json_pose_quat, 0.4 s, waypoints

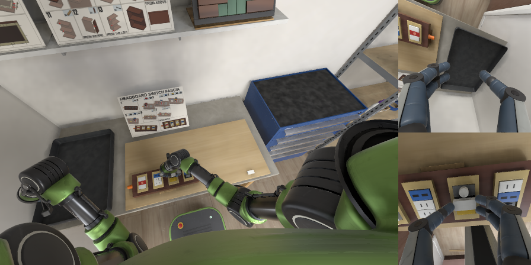R 397 75 84, 1 0 -100, -1 -100 0, 38, tips 0 -27 145, 12 28 147, -12 27 147. L 335 465 379, 16 19 -97, -26 96 14, 55, tips 0 37 146, 12 -35 147, -12 -35 147. Base. Head -14 59. Camera 98 -15 1010, 50 -12 -86, -24 -97 0
{"right": {"position": [0.397, 0.075, 0.084], "rotation": [0.001, -1.000, 0.005, -0.006], "gripper": 0.038, "thumb": [0.000, -0.027, 0.145], "index": [0.012, 0.028, 0.147], "middle": [-0.012, 0.027, 0.147]}, "left": {"position": [0.335, 0.465, 0.379], "rotation": [0.091, -0.124, 0.985, 0.084], "gripper": 0.055, "thumb": [0.000, 0.037, 0.146], "index": [0.012, -0.035, 0.147], "middle": [-0.012, -0.035, 0.147]}, "base": [0.000, 0.000, 0.000], "head": [-0.243, 1.029]}

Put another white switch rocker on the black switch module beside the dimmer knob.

{"right": {"position": [0.397, 0.075, 0.074], "rotation": [0.001, -1.000, 0.008, -0.009], "gripper": 0.023, "thumb": [0.000, -0.021, 0.144], "index": [0.012, 0.023, 0.145], "middle": [-0.012, 0.023, 0.145]}, "left": {"position": [0.334, 0.465, 0.379], "index": [0.012, -0.036, 0.147], "middle": [-0.012, -0.036, 0.147]}, "head": [-0.240, 1.029]}
